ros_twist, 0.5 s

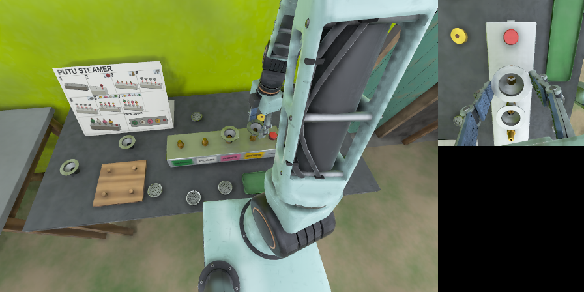R 378 -45 980, 0 0 -100, -96 -29 0, 71. Base. Head -4 60. Camera -14 130 1530, 50 -4 -87, -8 -100 0

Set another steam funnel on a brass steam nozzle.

twist: {linear: {x: 0.000, y: 0.001, z: -0.039}, angular: {x: 0.00, y: 0.00, z: 0.00}}
gripper: {position: 0.067}
cmd_vel: {linear: {x: 0.000, y: 0.000}, angular: {z: 0.000}}
head: {pan: 0.00, tilt: 0.00}
